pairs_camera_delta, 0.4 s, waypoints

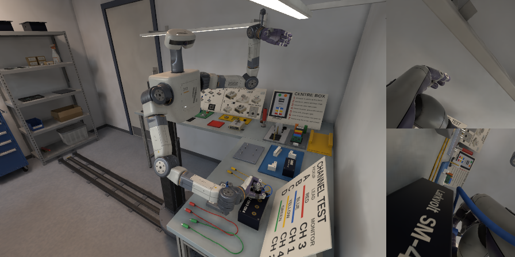R 331 288 840, 97 22 3, 9 -50 86, 0, tips 16 35 105, 18 57 108, 7 45 63, -10 43 56, -22 42 51. L 417 -462 908, -26 55 -79, -96 -21 18, 96, tips 15 12 123, 21 -106 124, 4 -106 125, -13 -107 122, -28 -104 102. Base. Camera 722, -6 -90 -43

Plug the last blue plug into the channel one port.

R: position x=+1 y=+15 z=+5 rotation rx=+0.1 ry=-0.2 rz=+0.4 grip=-1 thumb thumb_x=+4 thumb_y=+19 thumb_z=-11 index index_x=+5 index_y=-21 index_z=-14 middle middle_x=+0 middle_y=+0 middle_z=+0 ring ring_x=+0 ring_y=+0 ring_z=+0 little little_x=+1 little_y=-1 little_z=+0 | L: position x=+2 y=+2 z=-2 rotation rx=+0.1 ry=+0.0 rz=+0.1 | base forward=+0 left=+0 turn_left=+0.0
